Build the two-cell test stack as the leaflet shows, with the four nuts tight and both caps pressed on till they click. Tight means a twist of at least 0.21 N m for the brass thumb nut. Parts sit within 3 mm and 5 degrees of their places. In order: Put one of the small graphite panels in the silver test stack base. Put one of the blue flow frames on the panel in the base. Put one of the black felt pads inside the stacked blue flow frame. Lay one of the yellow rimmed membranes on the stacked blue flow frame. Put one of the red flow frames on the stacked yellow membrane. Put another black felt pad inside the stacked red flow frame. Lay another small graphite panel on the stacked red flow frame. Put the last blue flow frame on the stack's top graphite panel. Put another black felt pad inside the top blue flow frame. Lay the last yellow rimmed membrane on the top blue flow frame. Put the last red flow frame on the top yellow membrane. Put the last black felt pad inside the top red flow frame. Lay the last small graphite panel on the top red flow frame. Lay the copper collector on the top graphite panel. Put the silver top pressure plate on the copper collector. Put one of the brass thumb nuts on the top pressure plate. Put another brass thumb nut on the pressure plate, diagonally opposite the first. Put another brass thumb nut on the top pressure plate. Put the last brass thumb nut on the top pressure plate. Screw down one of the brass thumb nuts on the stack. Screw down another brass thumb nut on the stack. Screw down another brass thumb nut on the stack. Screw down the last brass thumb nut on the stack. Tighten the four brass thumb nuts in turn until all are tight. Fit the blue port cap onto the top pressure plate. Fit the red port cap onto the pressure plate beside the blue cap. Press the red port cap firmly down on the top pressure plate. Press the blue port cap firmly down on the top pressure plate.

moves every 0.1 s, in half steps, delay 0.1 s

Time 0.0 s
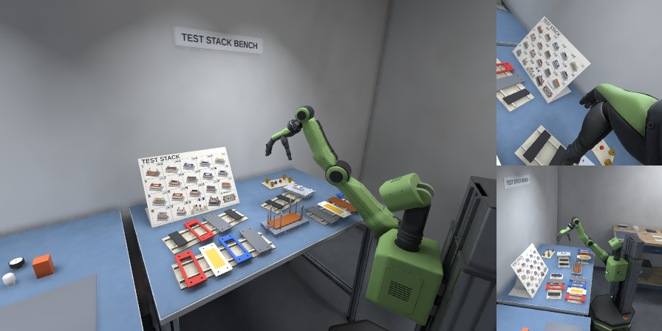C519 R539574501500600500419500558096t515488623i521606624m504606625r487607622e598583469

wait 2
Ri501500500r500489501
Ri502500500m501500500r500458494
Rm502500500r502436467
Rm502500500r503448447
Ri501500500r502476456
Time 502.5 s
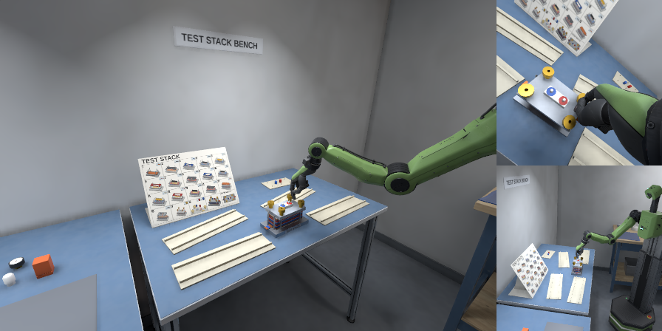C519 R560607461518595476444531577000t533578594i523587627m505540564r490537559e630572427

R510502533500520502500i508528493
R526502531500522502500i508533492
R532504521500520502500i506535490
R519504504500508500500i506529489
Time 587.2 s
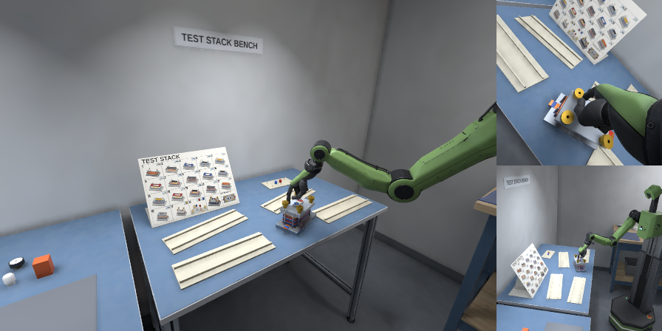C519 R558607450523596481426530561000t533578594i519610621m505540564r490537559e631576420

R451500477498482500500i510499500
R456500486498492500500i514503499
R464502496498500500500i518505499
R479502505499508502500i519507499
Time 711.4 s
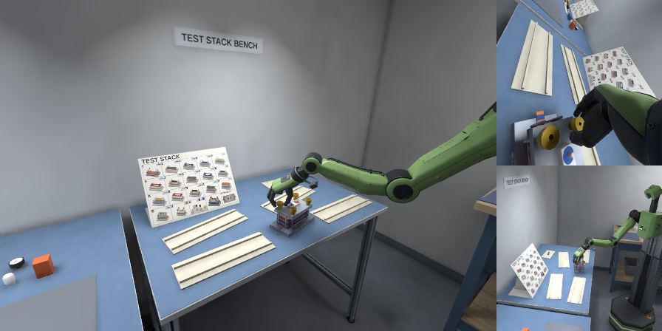C519 R536611455502596529400500509022t515527624i524564626m507565626r490540566e627574416

R500500500t501507498i499496498m499496498
R500500500498502499500t503523491i498489495m499489494r500500497
R500500502496506499500t505537483i496482492m499483490
R500498502490512502500t505539481i496480492m499481490r500500497
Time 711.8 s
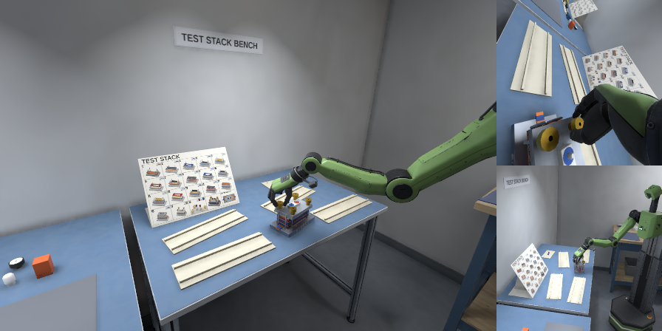C519 R536611455503596527401500511019t515529624i524562625m506563626r490540565e626574416

R499498504484524504500t505539481i496480492m498480490r500500497
R499496506479532505500r500500497
R500496508477536507500
R500496510478536509500t509538482r500500497
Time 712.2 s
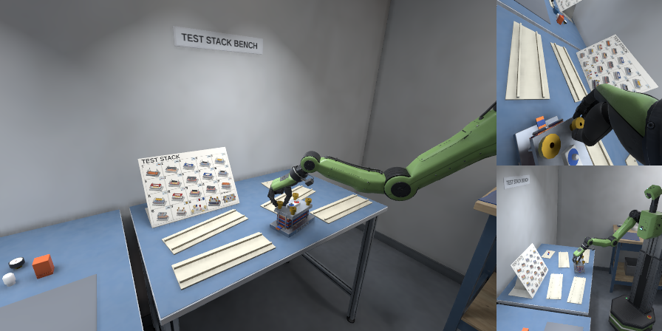C519 R536611455504599513404500529017t511530624i523561625m503562625r490540561e625572418

R503496512478538511500
R503496512478538511500
R505496511478538513500t513538482r500501498
R505498511479538515500
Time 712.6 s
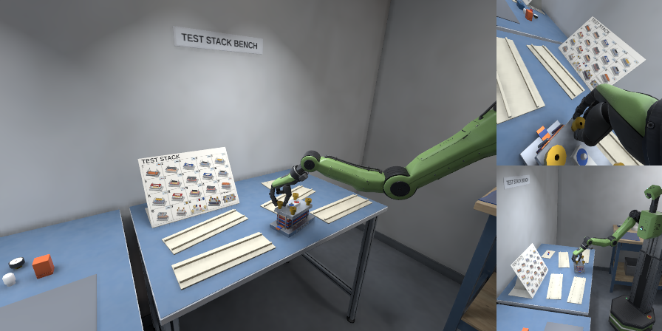C519 R536611455498600496415500553016t507530623i523560625m502562624r490540558e626573419

R507498511481536517500
R509498510481534517500t515538482i497481492r500501499
R509498510485530516500
R506500509489522513500
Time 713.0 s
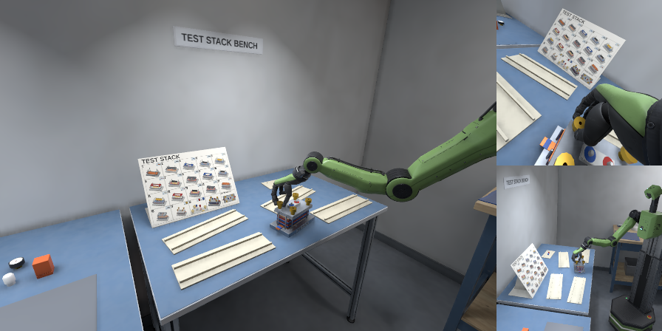C519 R536611455484598485431500573015t508531623i523560626m502562624r490542557e630576419

R506500507494514508500t516538482i497480491r500501499
hold
Rt516538481i495479490
R501498506
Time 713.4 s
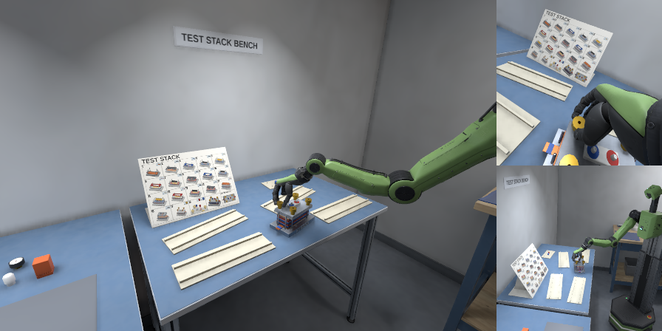C519 R536611455479596482437500577014t510531623i527559625m502562624r490543556e631576419

Rt512529489i495483493m503484494
Rt504511497i504490497m502495498
Rt498501499i507497499m499502500
Rt497500499i503499499m498504500
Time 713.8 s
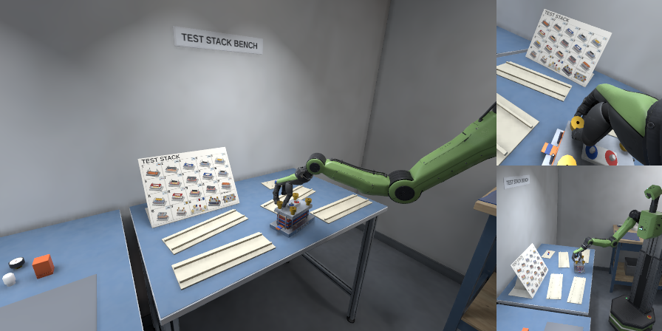C519 R537611456478596482437500578018t513529624i524563626m504560624r490543556e631576419

R497498497500500500500t497499499i502501499m499506500
Rt498498500i502502500m499506501
Rt502493500i500511500m501510501r500498505
Rt504493501i498509500m502506501r500497506
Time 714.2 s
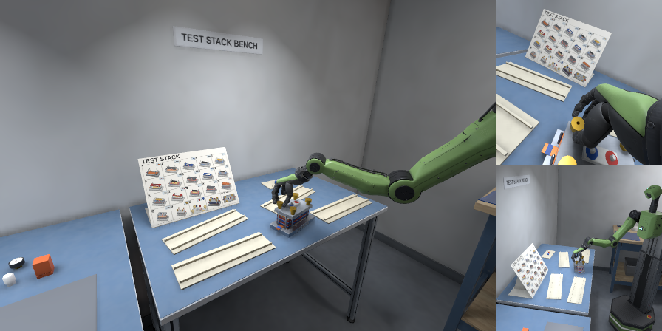C519 R536611456478596482437500578024t510526624i527564625m502566624r490543556e631576419

Rt504496501i497506500m503504501r500497507
R502500500t503500500m503501500r500500506
Rt502501500
R500498502i499500500r500501503
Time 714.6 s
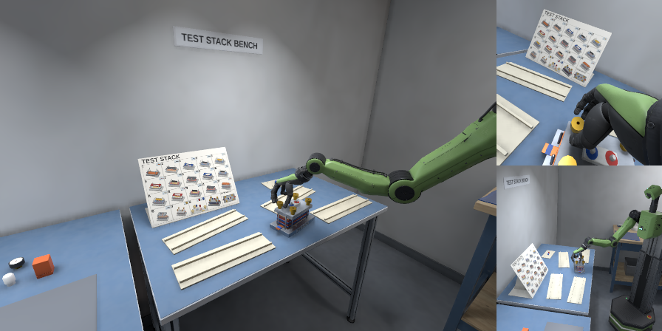C519 R537611456478596482437500578036t514521624i524572626m506572625r490540564e631576419

R500494500
R500484500
R503474503503498497500
R519470518516484490500
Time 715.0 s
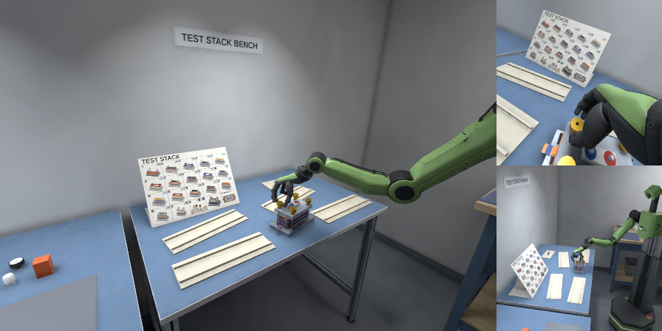C519 R537609456478596483437500578036t515521624i524572626m506572625r490541566e631576419

R536474532528472481500
R547484540533464476500
R550494546537460473500
R552500545536460471500
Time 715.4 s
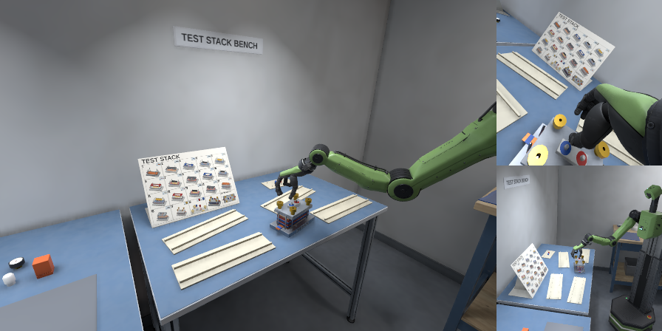C519 R545604464494600501421495562036t515521624i524572626m506572625r490541566e634576424

R551504543534462471500
R538518532526470479500
R523532521515480486500
R511532512
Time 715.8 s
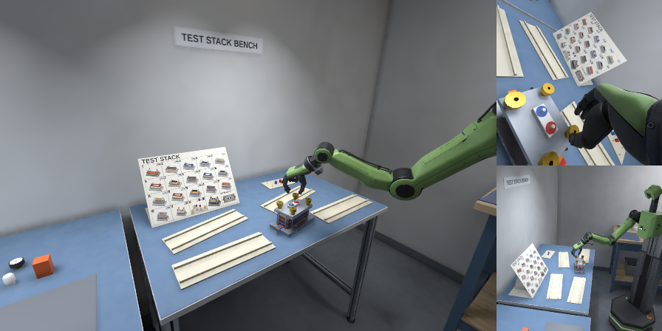C519 R555607473509597523408499539036t515521624i524572626m506572625r490541566e639578427

R503524503502498500500
R502514500
R501504498500500500500
hold
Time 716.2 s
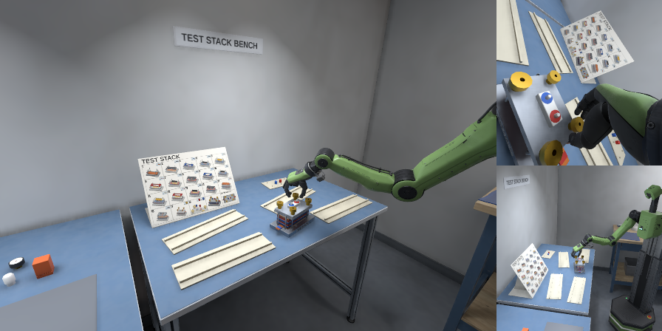C519 R556611474510596525407500537036t515521624i524572626m506572625r490541566e640579426

hold
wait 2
R498500500
hold
hold
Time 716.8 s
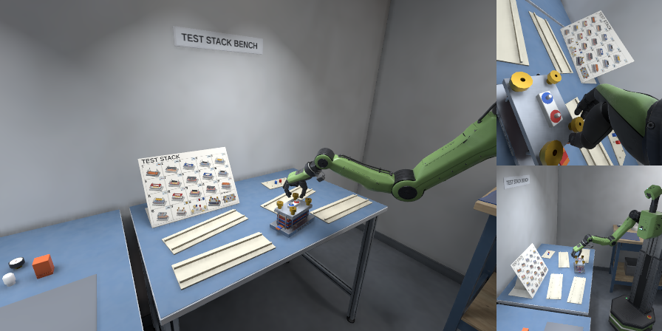C519 R556611474510596525407500537036t515521624i524572626m506572625r490541566e640578426

hold
Rt500508500i500491500m500492500
Rt500512500i500487500m500489500
Rt500511500i500487500m500488500
Rt500499500i500493500m500495500
R500500500498502500500t501508498i499495498m500498499
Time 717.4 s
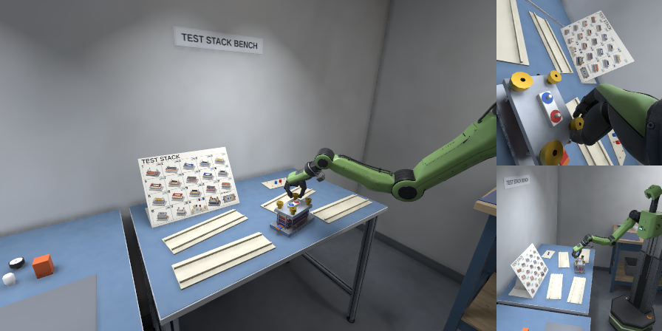C519 R556611474510596525407500537021t515527625i524563627m506563626r490541566e640578426

Rt503524492i498488495m500491495r500500498
R502500501496508501500t505539484i497482492m499485492r500500497
R500498502491514504500t505541481i496480491m499483491
R500498502485524508500t506540481i496478491m499482491r500500497
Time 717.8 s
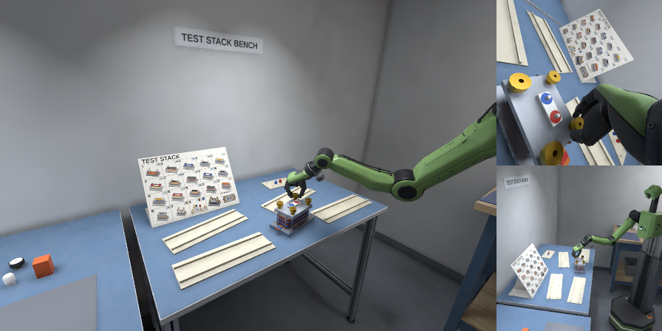C519 R556611474510597522409500541018t514529624i525562626m506562625r490541564e639578427

R501498504482532510500r500500497
R501496506480536513500
R501498504481536515500r500500497
R503498503483536516500
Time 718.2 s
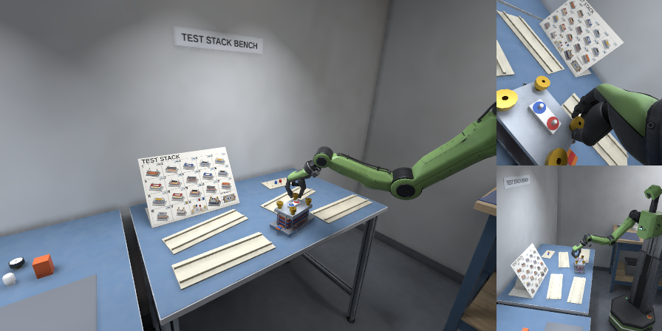C519 R556611474505600507421500562017t512529624i527560625m507562624r490541561e640577428

R503498503483536516500t510540481r500501497
R503498503484536518500
R505498503484536520500
R505500503485536522500t512540480i493480491r500501498
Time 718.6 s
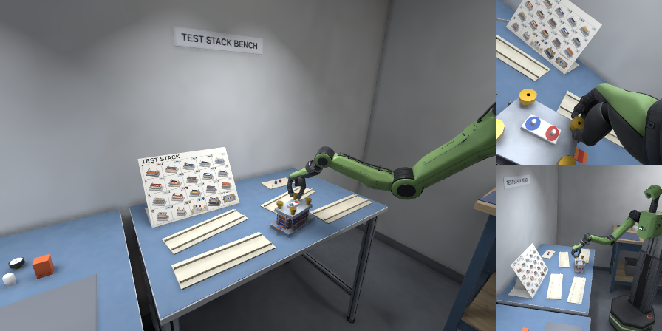C519 R556611475492600494441500580017t511529624i527560625m507562624r490542557e642578429

R505500503487534524500
R504500501489526521500
R502500501493518516500
R502500501496510509500
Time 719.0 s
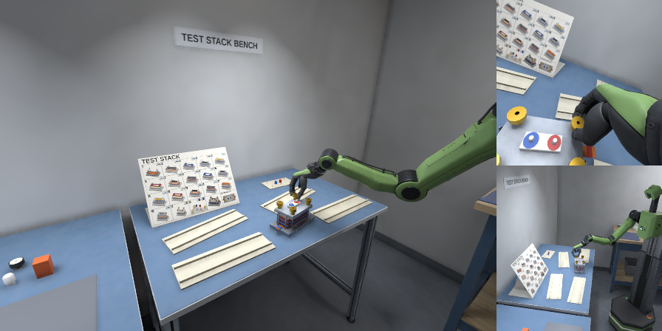C519 R557611475476596489459500591017t511529624i524561626m507562624r490542556e646580429

Rt514540480i496478490r500501500
hold
R500500500
Rt510531488i494483493m498487495
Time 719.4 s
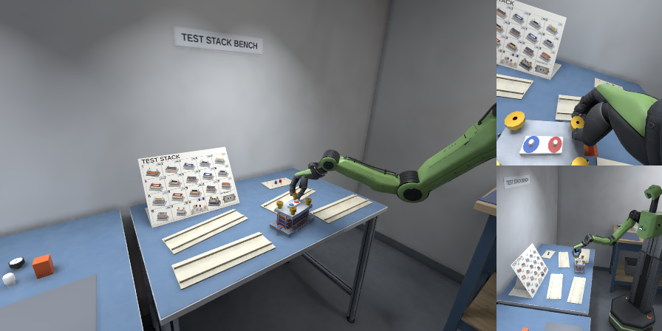C519 R557611475473596489462500592017t513529624i528560626m507562624r490543556e647581429

Rt503511497i497494498m499495498
Rt499499500i499501500m500501500
Rt500498500i500502500m501502500
Rt500497500i500503500m501503500
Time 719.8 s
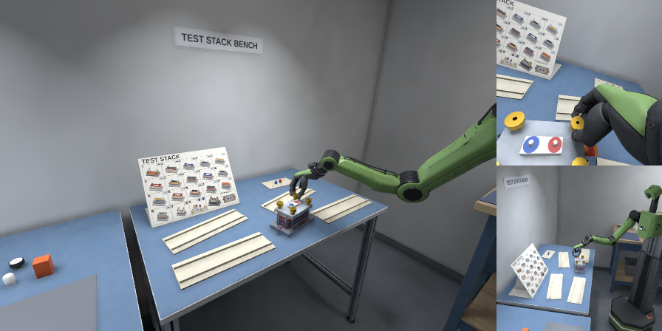C519 R557611475473596489462500592021t512526624i527562626m507563624r490543556e647581429

Rt501497500i500504500m500504500
Rt502493500i499510500m500511501r500498504
Rt503495500i498508500m499508501r500497506
Rt502497500m499504501r500498507
